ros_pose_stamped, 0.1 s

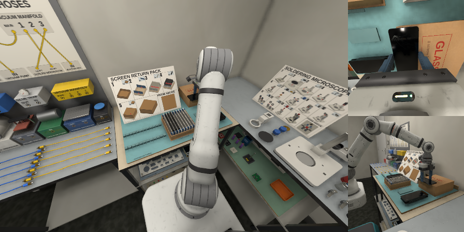R 579 -316 97, 0 0 -100, 100 0 0, 67. Base. Head -23 46. Camera -2 119 612, 64 -27 -72, -39 -92 0
pose: {position: {x: 0.5791, y: -0.3158, z: 0.0973}, orientation: {x: 0.706, y: 0.708, z: -0.001, w: 0.001}}
gripper: {position: 0.0670}
base: {forward: 0.0000, left: 0.0000, turn_left: 0.000}
head: {pan: -0.399, tilt: 0.809}

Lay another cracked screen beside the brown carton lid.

pose: {position: {x: 0.5793, y: -0.3159, z: 0.0970}, orientation: {x: 0.706, y: 0.708, z: -0.001, w: 0.000}}
gripper: {position: 0.0824}
